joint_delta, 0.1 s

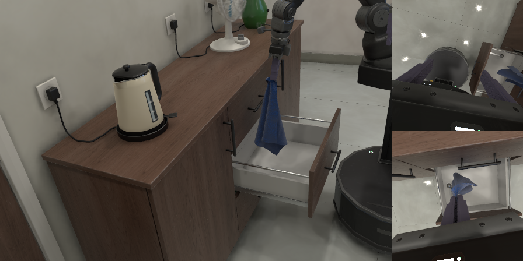R joints 58 -4 13 123 -29 42 57, 292 -518 853, 0 -16 -99, -100 -10 1, 3. L joints -73 25 -35 91 -2 81 40, 386 -61 1047, 0 0 -100, 0 -100 0, 110. Torso joints 477. Camera 1625 -59 1466, -72 -47 -51, -47 87 -12

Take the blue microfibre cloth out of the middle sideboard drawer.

R488525520458454517614502
